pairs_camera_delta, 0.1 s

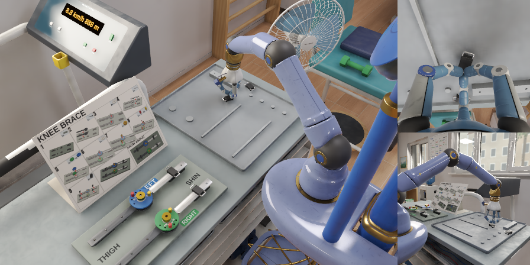R 137 -166 1696, -2 70 72, -22 -70 68, 3, tips 0 -10 132, 8 5 133, -8 5 132. Base. Camera 1138, 1 -69 -72

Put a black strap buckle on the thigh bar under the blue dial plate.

position x=+11 y=-9 z=+2 rotation rx=-0.1 ry=+5.2 rz=+5.4 grip=+1 thumb thumb_x=+0 thumb_y=+0 thumb_z=+1 index index_x=+0 index_y=+0 index_z=+0 middle middle_x=+0 middle_y=+0 middle_z=+0 | base forward=+0 left=+0 turn_left=+0.0
